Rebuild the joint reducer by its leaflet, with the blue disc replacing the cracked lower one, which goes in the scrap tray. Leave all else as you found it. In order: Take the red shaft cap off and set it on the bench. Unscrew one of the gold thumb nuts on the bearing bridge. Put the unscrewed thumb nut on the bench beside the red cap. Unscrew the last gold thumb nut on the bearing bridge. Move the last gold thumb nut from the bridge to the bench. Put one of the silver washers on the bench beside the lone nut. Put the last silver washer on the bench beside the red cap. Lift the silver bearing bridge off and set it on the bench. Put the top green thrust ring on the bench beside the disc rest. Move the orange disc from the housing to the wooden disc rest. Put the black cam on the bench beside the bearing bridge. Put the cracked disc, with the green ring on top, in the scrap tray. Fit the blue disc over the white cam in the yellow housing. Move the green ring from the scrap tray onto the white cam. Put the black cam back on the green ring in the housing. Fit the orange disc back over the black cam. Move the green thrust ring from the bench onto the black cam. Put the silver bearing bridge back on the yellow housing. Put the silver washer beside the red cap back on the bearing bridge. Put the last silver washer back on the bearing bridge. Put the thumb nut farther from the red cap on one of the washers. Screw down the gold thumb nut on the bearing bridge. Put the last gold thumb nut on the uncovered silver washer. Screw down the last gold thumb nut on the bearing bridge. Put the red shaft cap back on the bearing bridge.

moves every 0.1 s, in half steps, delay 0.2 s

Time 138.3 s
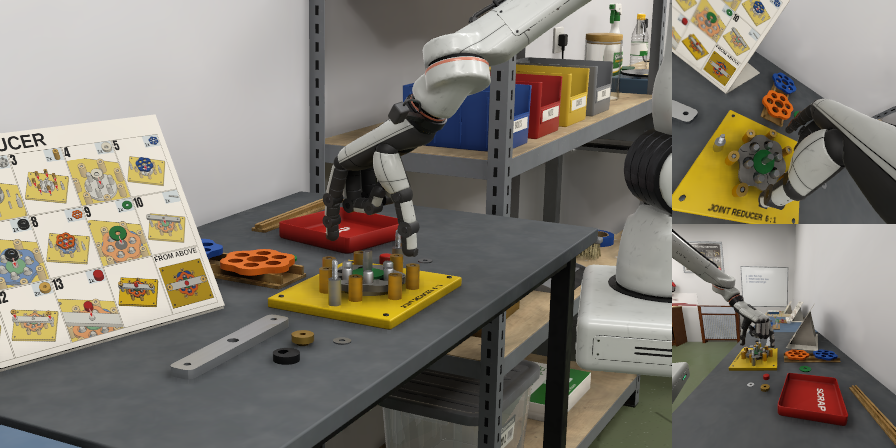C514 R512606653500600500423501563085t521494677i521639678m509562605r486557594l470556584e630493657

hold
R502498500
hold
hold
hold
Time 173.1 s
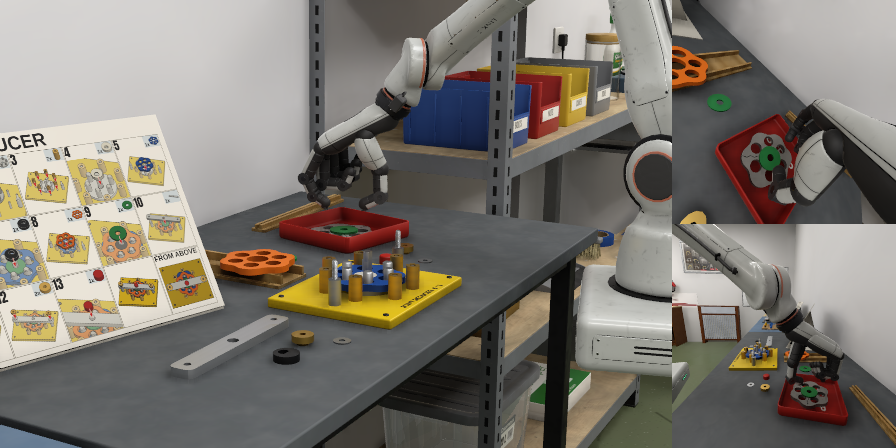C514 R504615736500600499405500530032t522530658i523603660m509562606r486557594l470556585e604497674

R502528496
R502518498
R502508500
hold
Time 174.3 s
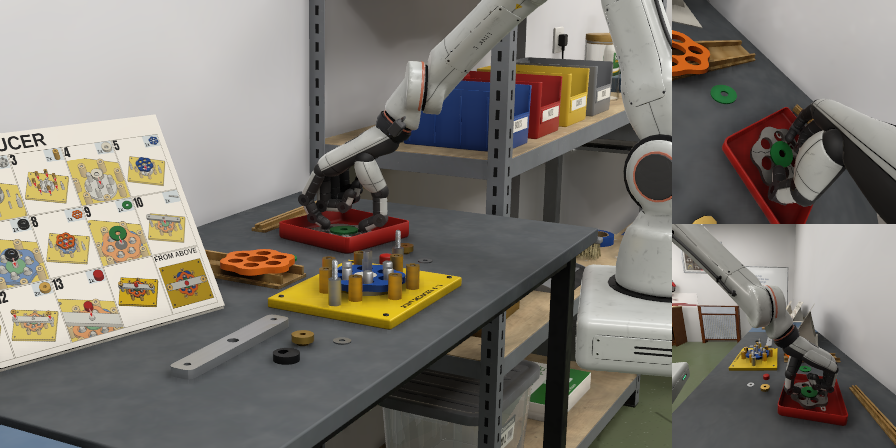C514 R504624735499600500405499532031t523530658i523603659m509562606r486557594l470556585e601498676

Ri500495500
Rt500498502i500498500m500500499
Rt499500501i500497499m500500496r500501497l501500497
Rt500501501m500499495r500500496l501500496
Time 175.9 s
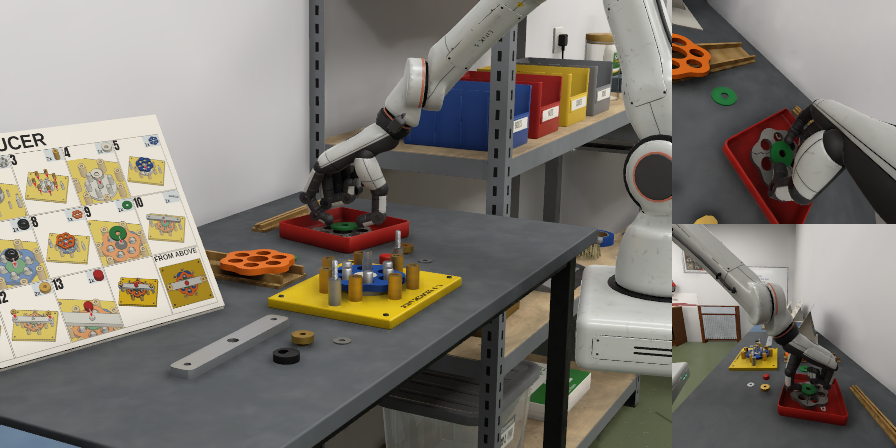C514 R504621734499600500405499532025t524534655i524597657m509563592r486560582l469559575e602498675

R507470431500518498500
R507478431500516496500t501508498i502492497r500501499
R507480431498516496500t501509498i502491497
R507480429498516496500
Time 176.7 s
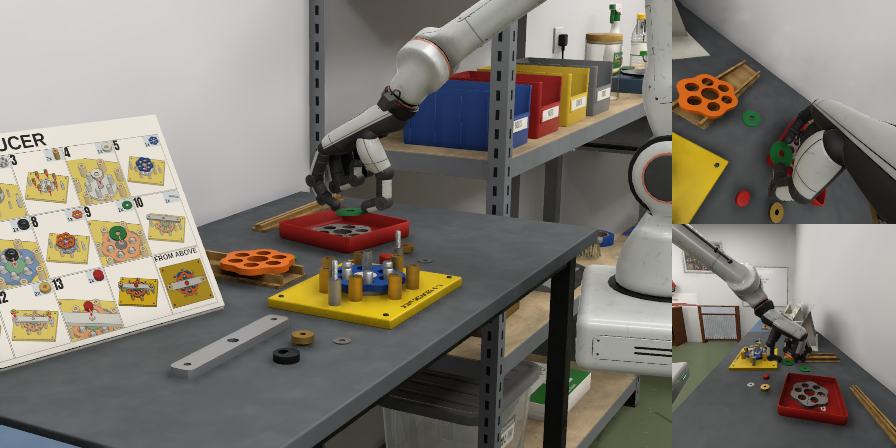C514 R507609707501600499415501553025t523534655i524596657m509564589r486561579l469559573e618493659

R511482401498524496500
R510486395498524496500
R510494395496524496500
R510498393496526496500
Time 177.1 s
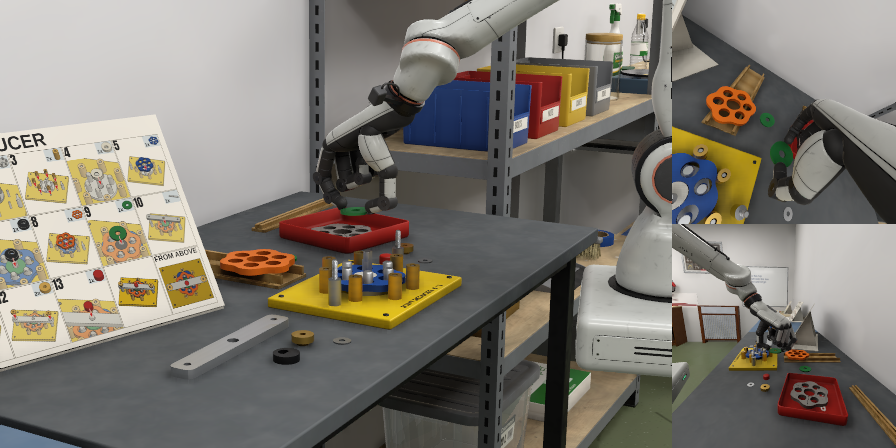C514 R509604687502600498425503566025t523534655i524596657m509564589r486561579l469559573e626493655

R512500393496524496500
R512500393496524494500
R509502409494522494500
R509506425494518494500
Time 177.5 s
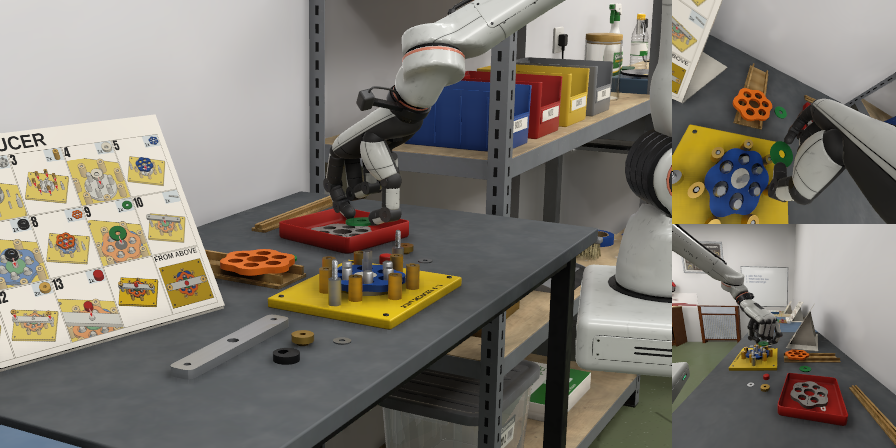C514 R511604664502600497439503579025t523534655i524596657m509564589r486561579l469559573e626493656

R507516453496510496500
R504530478
R502528494
Rt501508498
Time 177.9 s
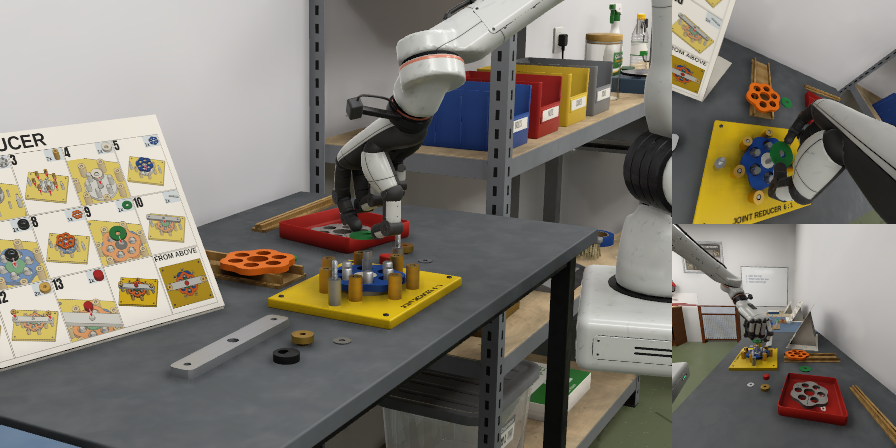C514 R512606650502600496449505586025t523534655i524596657m509564589r486561579l469559573e620493654

R502500502t501507498i501492497m500500499
Rt501506498i501495498l501501499
Rt500505498m500500501r500500501l501500501
Rm500499502
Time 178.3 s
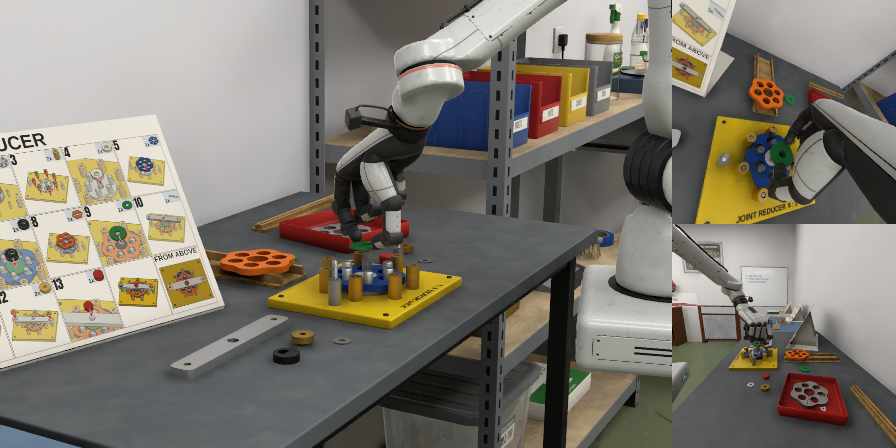C514 R512609649503600494449507586025t524534656i524596657m509564589r486561579l469559572e618493653

Rm500499503r500499502l501499502
R502500502
hold
hold
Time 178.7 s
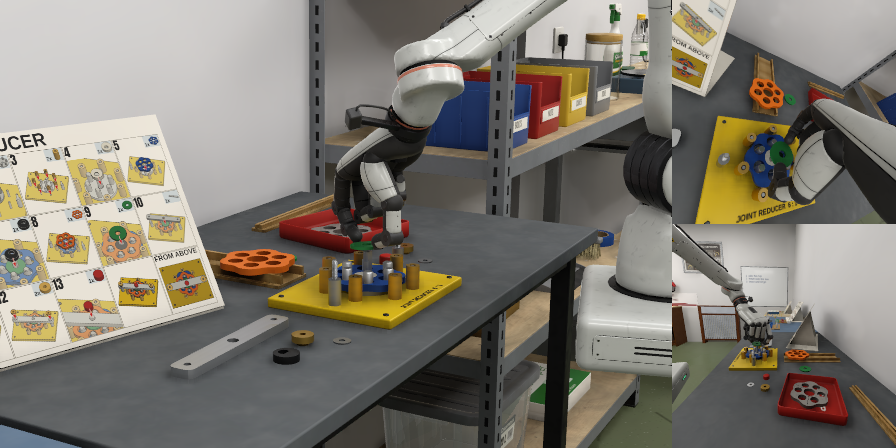C514 R512609649503600494449507586025t523534655i524596657m509563591r486560581l469559574e618493653

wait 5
R502500502
R502504502
R502508502
R502510502
R502510502
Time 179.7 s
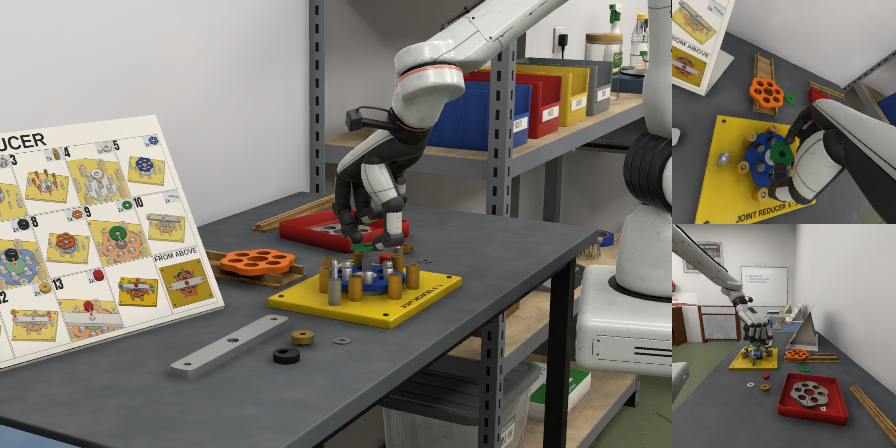C514 R512609649503600494449507586025t523534655i524596657m509563592r486560582l469558574e618493653

R502510502
R500510502
R500510502
R500508502
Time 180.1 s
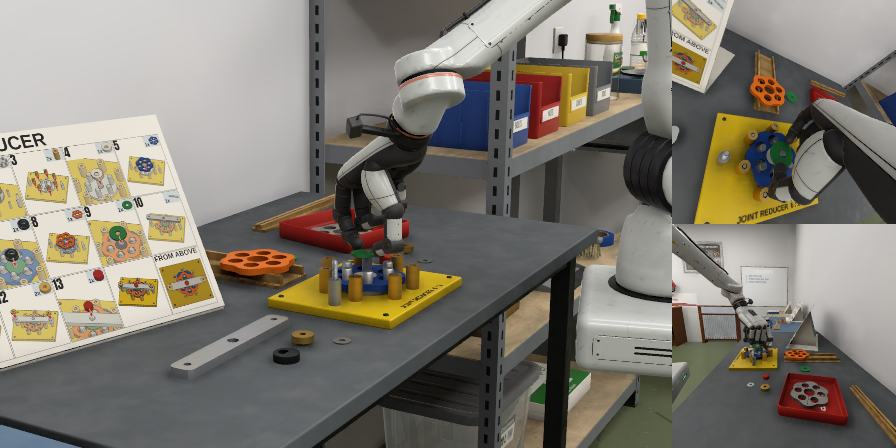C514 R512612649503600494449507586025t523533655i524596657m509563592r486560582l469558574e617493653

R502508502
R502510502
R500510502
R500510502
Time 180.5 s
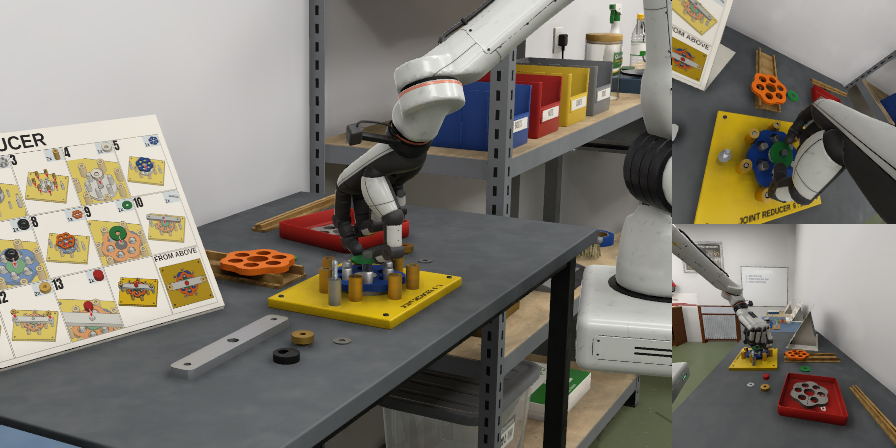C514 R512614650503600494449507586025t523533655i524596656m509563592r486560582l469558574e616493653

R502510502
R502510502
R502510502
R502508502
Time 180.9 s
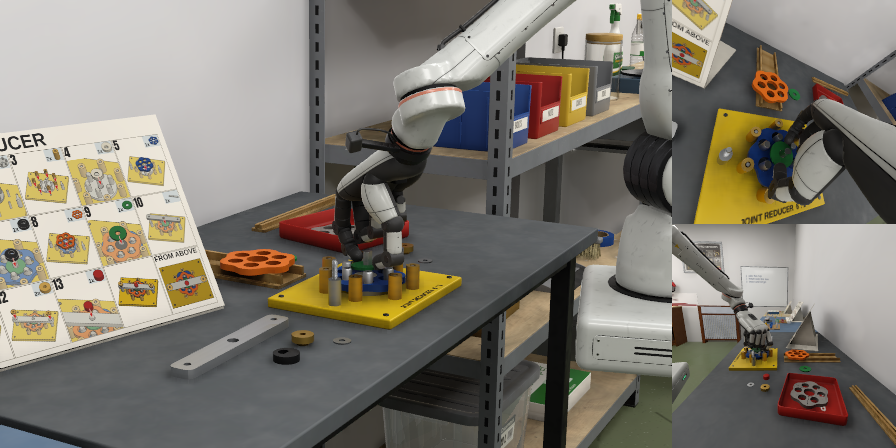C514 R512617650503600494449507586025t523533655i524596656m509563592r486560582l469558574e614493652

hold
hold
R500498502t500504499i500497499
R500496502t500501500i500499500
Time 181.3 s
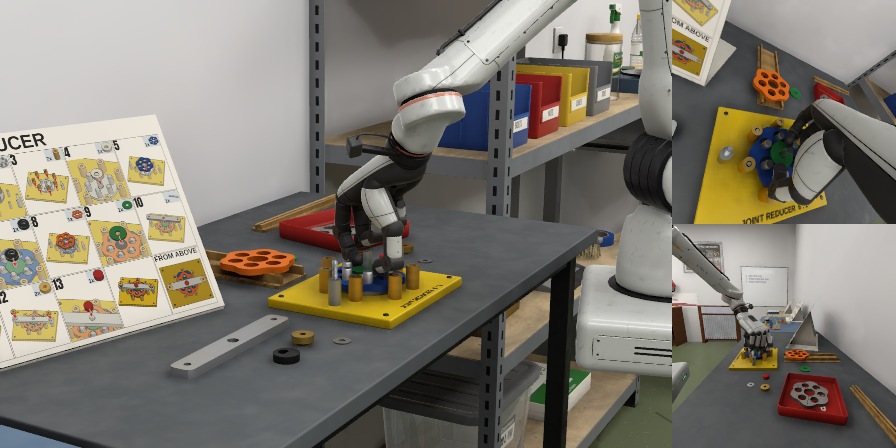C514 R512618650503600494449507586025t523533655i524596656m509563592r486560582l469558574e613493652

Rt500499500i500501500
Ri500502500
Rt500497500i500503500
Rt499497502i499505501m500499505r500499503l500499502
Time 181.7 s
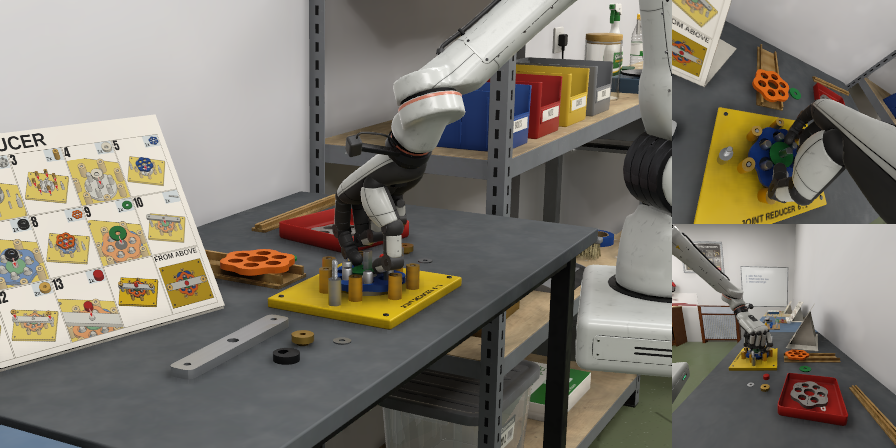C514 R512618650503600494449507586026t523533655i524596656m509563592r486560582l469558574e613493652

Rt499499501m500499508r500500505l500500504
R502490500t500501500m500500509r500499506l500499505
R502472500m500500506r499500505l500499504
R502452502m500500504
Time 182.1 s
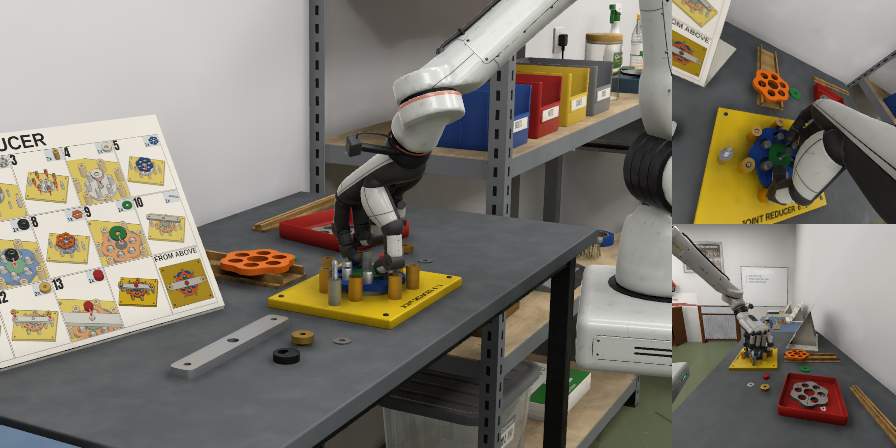C514 R512618650503600494449507586030t523530657i523601657m509562599r486559586l469558577e613493652

R500440500m500500503r500500503l501500502
R495444490m500500502l501500502
R488464469r500499502l501500502
R478482443m500500501r500499502l500499502
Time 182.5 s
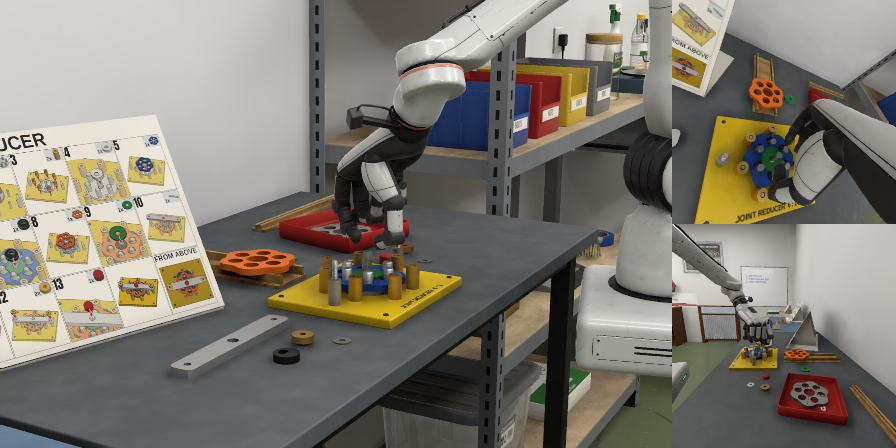C514 R512607649503600494449506586029t523531656i523601657m509562604r486559590l469557581e619493654

R470496422502502500500
R465502410r500499502l501499501
R463504402502502500500l501500501
R465506404502502502500l501500501
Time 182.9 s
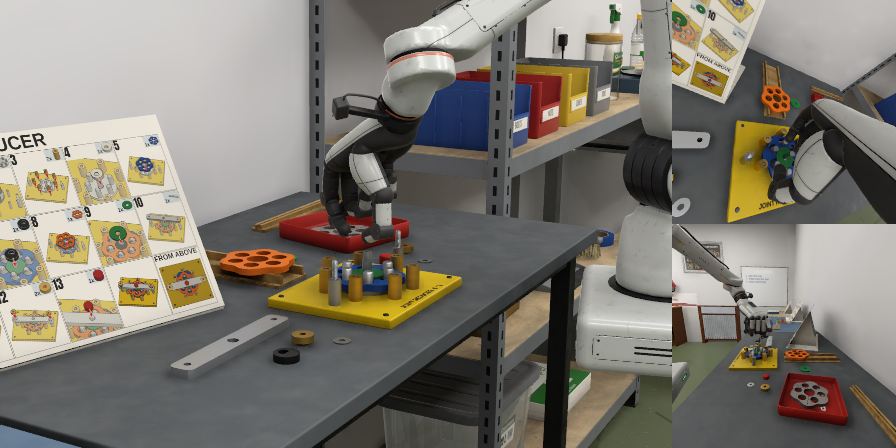C514 R506603636503600495450505586029t523531656i523601657m509562605r486558593l469556584e614493651

R465510400
R465514404500500502500
R463518404500500502500
R463522406500500502500
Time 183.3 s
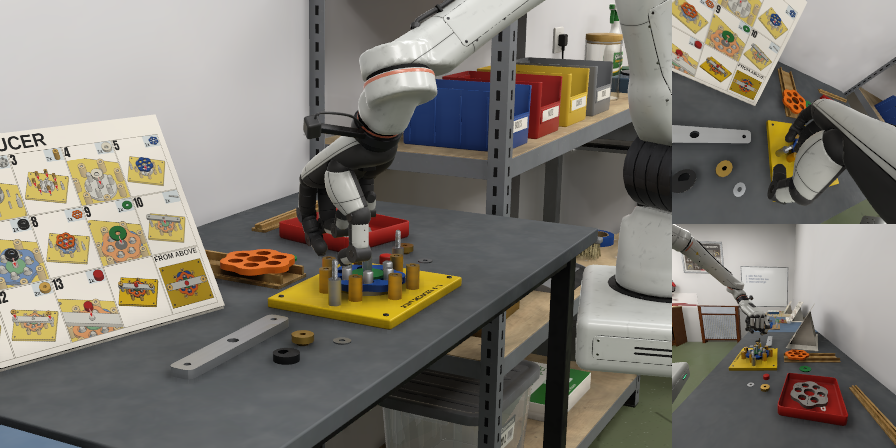C514 R498605614502600498451503587029t523531656i523601657m509562606r486557594l470556585e600497640

R465524408500500502500
R468524414
R475522428498500502500
R482522451
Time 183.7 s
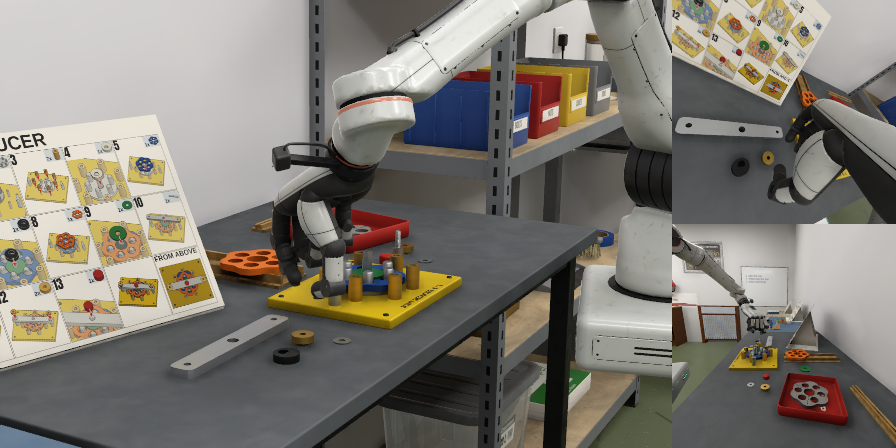C514 R490610594501600500451501587029t523531656i523601657m509562606r486557594l470556585e588506627

R490528475498500502500
R496528494
R500516502
R502502502
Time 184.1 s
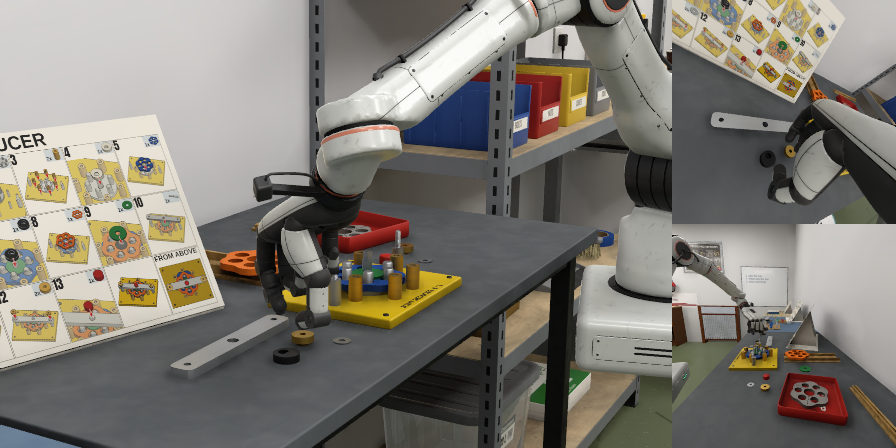C514 R486616584501600501452500588029t523531656i523601657m509562606r486557594l470556585e581514619

hold
R502498502
hold
hold
R502496502
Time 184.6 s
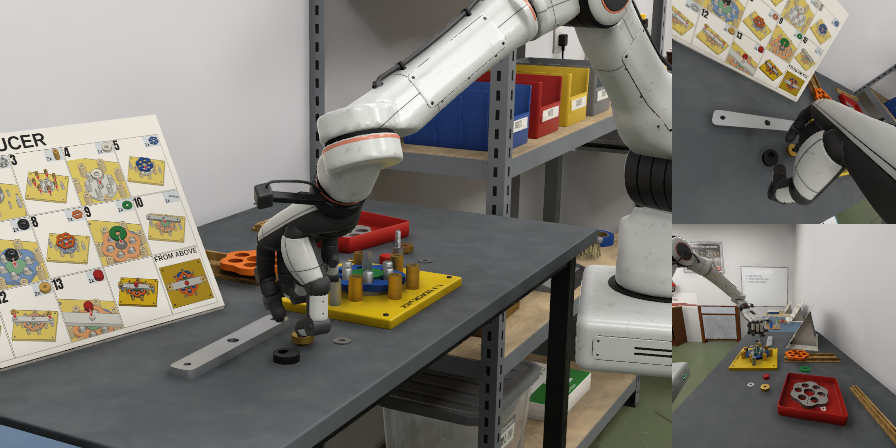C514 R486618584500600500452500588029t523531656i523601657m509562606r486557594l470556585e581514618

hold
hold
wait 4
R498512500500496500500t501505499i501496499
R494526496500494500500
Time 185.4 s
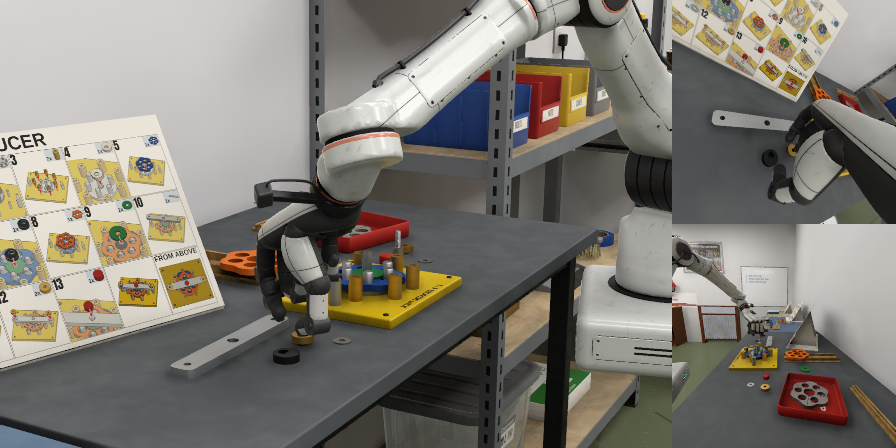C514 R486618584500600500452500588029t523531656i523601657m509562606r486557594l470556585e581514619

R494536496500494500500
R496536496500494502500i500498500
R500528498t500501499i500498499m500500499r500500499
R502518500t500504499i500496499m500500497r500500497l500500497
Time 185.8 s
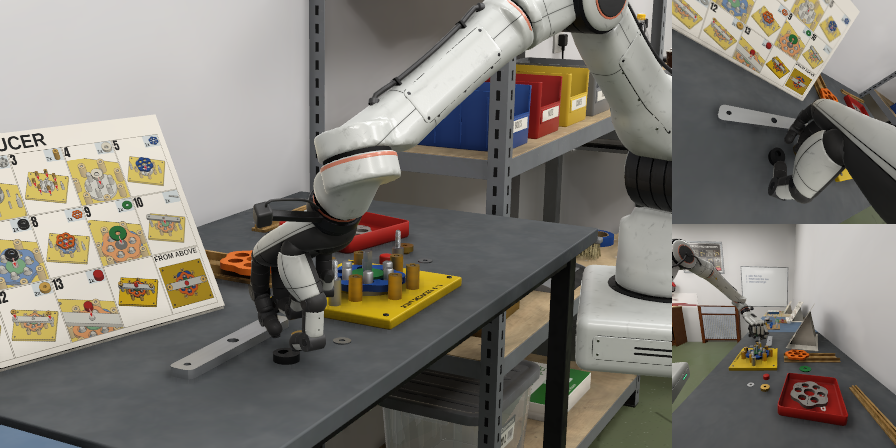C514 R485624583501600500448500586023t524536655i524598657m509562606r486557594l470556585e579516617

R502508502t500501500i500499500m500499500r500500499l500500499
R502502502m500500501r500500501l500500501
Rm500500502
Rt500499500
